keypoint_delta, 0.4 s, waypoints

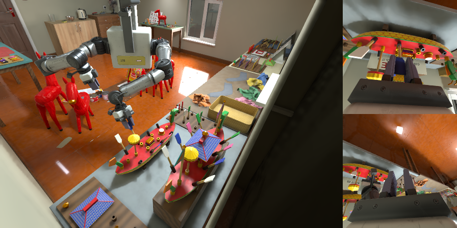R -419 472 839, 23 96 14, -20 -10 97, 20. L -209 623 679, 38 88 -27, 59 -1 81, 23. Base. Camera 1552, 3 62 79, 100 -4 0

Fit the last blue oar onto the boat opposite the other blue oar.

R500500500 L505507497484502482509501518 B500500500
